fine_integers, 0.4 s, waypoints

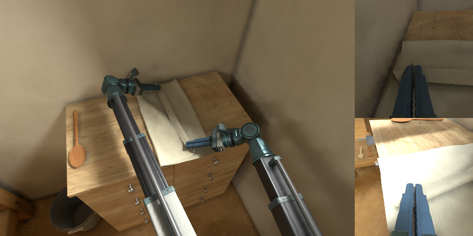R 466 390 916, -31 83 -47, 94 35 0, 2. L 694 664 915, 74 -49 -46, -55 -83 1, 3. Camera 68 258 1624, 56 26 -79, 44 -90 1
46556,39033,91551,-12213,-17599,-7401,236,69396,66385,91535,23507,-7060,14214,272

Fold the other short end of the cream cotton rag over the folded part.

47266,38033,90751,-12362,-17947,-7129,0,70384,65736,90735,23883,-7105,13913,402
